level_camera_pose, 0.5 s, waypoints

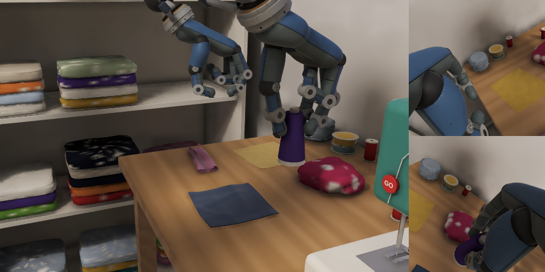R 172 239 763, 1 100 -1, 91 -1 42, 31, tips 27 43 198, 41 100 200, 11 100 200, -19 68 90. L 46 273 1112, 8 97 -22, -98 4 -21, 15, tips 29 -47 176, 31 -104 178, 10 -70 120, -18 -64 107. Camera 1157, 0 33 94, 100 0 0
R543560441501600499591499542031t500500500i500500500m500500500r500500500 L511568528508597478402504479015t500500500i500500500m500500500r500500500

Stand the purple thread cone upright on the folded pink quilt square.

R506562478500600500574500568017t501511498i499495499m500494498 Lt500501501m500500499
